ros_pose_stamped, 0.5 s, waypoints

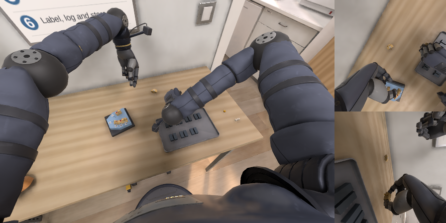R 506 -179 53, 27 -63 -73, 95 29 11, 9, tips 15 29 124, 15 62 126, 7 44 66, -10 42 59, -22 41 54. L 571 14 166, -75 19 -63, -59 23 78, 12, tips 16 -28 124, 15 -66 126, 7 -43 74, -10 -40 66, -22 -39 60. Base. Camera 121 -19 555, 56 -15 -81, -26 -97 0
right_pose: {position: {x: 0.5062, y: -0.1790, z: 0.0529}, orientation: {x: 0.569, y: 0.736, z: -0.176, w: 0.322}}
right_gripper: {position: 0.0093}
right_thumb: {thumb_x: 0.0149, thumb_y: 0.0290, thumb_z: 0.1244}
right_index: {index_x: 0.0152, index_y: 0.0624, index_z: 0.1257}
right_middle: {middle_x: 0.0065, middle_y: 0.0442, middle_z: 0.0659}
right_ring: {ring_x: -0.0102, ring_y: 0.0417, ring_z: 0.0591}
right_little: {little_x: -0.0215, little_y: 0.0406, little_z: 0.0539}
left_pose: {position: {x: 0.5712, y: 0.0142, z: 0.1658}, orientation: {x: 0.523, y: -0.735, z: -0.330, w: 0.278}}
left_gripper: {position: 0.0116}
left_thumb: {thumb_x: 0.0155, thumb_y: -0.0279, thumb_z: 0.1245}
left_index: {index_x: 0.0149, index_y: -0.0658, index_z: 0.1257}
left_middle: {middle_x: 0.0065, middle_y: -0.0432, middle_z: 0.0740}
left_ring: {ring_x: -0.0096, ring_y: -0.0403, ring_z: 0.0658}
left_little: {little_x: -0.0216, little_y: -0.0390, little_z: 0.0598}
base: {forward: 0.0000, left: 0.0000, turn_left: 0.000}

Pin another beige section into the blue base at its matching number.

right_pose: {position: {x: 0.4863, y: -0.0729, z: 0.0635}, orientation: {x: 0.318, y: 0.813, z: -0.134, w: 0.468}}
right_gripper: {position: 0.0000}
right_thumb: {thumb_x: 0.0153, thumb_y: 0.0350, thumb_z: 0.1231}
right_index: {index_x: 0.0157, index_y: 0.0565, index_z: 0.1243}
right_middle: {middle_x: 0.0064, middle_y: 0.0441, middle_z: 0.0670}
right_ring: {ring_x: -0.0104, ring_y: 0.0419, ring_z: 0.0589}
right_little: {little_x: -0.0205, little_y: 0.0405, little_z: 0.0538}
left_pose: {position: {x: 0.5699, y: 0.0135, z: 0.1636}, orientation: {x: 0.523, y: -0.735, z: -0.330, w: 0.278}}
left_gripper: {position: 0.0118}
left_thumb: {thumb_x: 0.0156, thumb_y: -0.0280, thumb_z: 0.1245}
left_index: {index_x: 0.0147, index_y: -0.0655, index_z: 0.1256}
left_middle: {middle_x: 0.0064, middle_y: -0.0431, middle_z: 0.0741}
left_ring: {ring_x: -0.0096, ring_y: -0.0403, ring_z: 0.0659}
left_little: {little_x: -0.0214, little_y: -0.0390, little_z: 0.0599}
base: {forward: 0.0007, left: 0.0000, turn_left: 0.000}
